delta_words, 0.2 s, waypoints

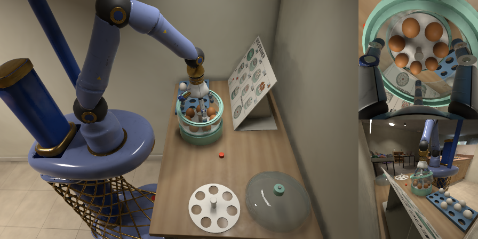R 3 646 764, 0 100 0, -21 0 98, 142, tips 0 -81 147, 69 41 147, -68 40 147. Base. Camera 780, -9 67 74, 99 13 0

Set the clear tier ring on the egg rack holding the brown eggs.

R up 1t500499499i504500499m495502498 B500500500
